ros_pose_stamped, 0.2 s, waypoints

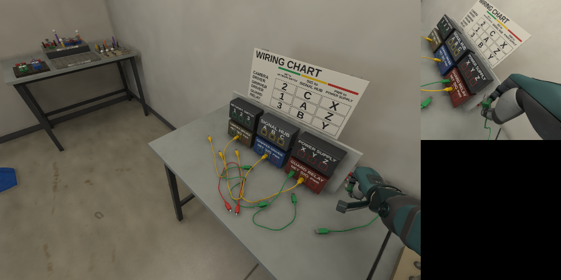R 511 331 216, 32 15 -94, 72 60 34, 3, tips 15 35 124, 16 60 125, 7 45 63. Base. Head 60 41. Camera -18 246 708, 37 65 -66, 87 -50 0
pose: {position: {x: 0.5114, y: 0.3306, z: 0.2162}, orientation: {x: 0.425, y: 0.888, z: 0.139, w: 0.112}}
gripper: {position: 0.0027}
thumb: {thumb_x: 0.0150, thumb_y: 0.0349, thumb_z: 0.1241}
index: {index_x: 0.0162, index_y: 0.0601, index_z: 0.1250}
middle: {middle_x: 0.0068, middle_y: 0.0451, middle_z: 0.0625}
base: {forward: 0.0000, left: 0.0000, turn_left: 0.000}
head: {pan: 1.050, tilt: 0.723}

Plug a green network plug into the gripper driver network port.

pose: {position: {x: 0.5113, y: 0.3268, z: 0.2371}, orientation: {x: 0.476, y: 0.861, z: 0.162, w: 0.069}}
gripper: {position: 0.0000}
thumb: {thumb_x: 0.0169, thumb_y: 0.0515, thumb_z: 0.1182}
index: {index_x: 0.0186, index_y: 0.0446, index_z: 0.1190}
middle: {middle_x: 0.0068, middle_y: 0.0451, middle_z: 0.0624}
base: {forward: 0.0001, left: 0.0000, turn_left: -0.001}
head: {pan: 1.049, tilt: 0.723}
